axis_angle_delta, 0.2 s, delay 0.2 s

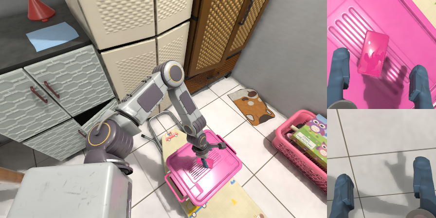R 219 -324 426, 8 0 -100, 65 -76 6, 72. L 388 253 358, 42 -20 -88, -44 -90 0, 72. Base. Head 86 56. Camera 165 71 1061, 4 56 -83, 100 -7 0

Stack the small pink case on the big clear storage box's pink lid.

right position: 0.0 0.0 0.0; rotation: -1.00 -0.05 0.03 0.1
left position: -0.8 -0.2 2.5; rotation: 0.17 0.96 -0.20 0.3
base: 0.0 0.0 0.0
head: -0.1 0.0
